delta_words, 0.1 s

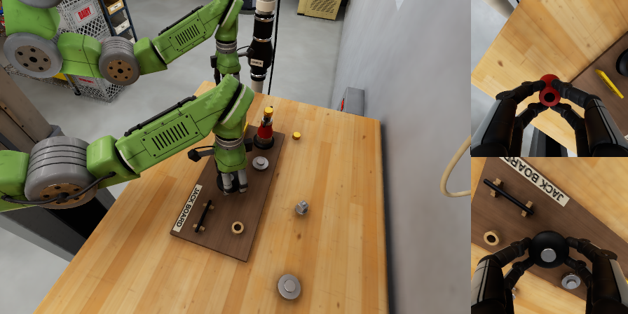R -6 524 338, 0 100 0, -29 0 96, 52, tips 19 -35 146, 18 33 146, -18 32 146, -18 -34 146. L -20 500 669, 0 100 -1, 40 -1 -92, 7, tips 21 9 144, 18 -14 145, -18 -7 144, -18 8 144. Base. Camera 589, 1 79 61, 100 -2 0

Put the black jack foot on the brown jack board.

R up 1 close 15t500528492i502459483m502460483r502541484 L left 6 up 1 away 3 cw 1 close 7t497478487i500535479m500529480r500470480 B509494505
